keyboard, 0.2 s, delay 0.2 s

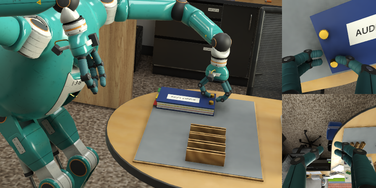R -87 488 1144, 36 93 -8, 18 1 98, 27, tips 0 -23 146, 12 21 147, -12 21 147. L 333 747 1675, 0 100 0, -85 0 52, 28, tips 0 23 128, 12 -22 130, -12 -22 130. Base. Camera 1521, 3 40 91, 100 -6 0

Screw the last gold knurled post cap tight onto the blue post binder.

L> r1 w2 z4 index 0 1 0
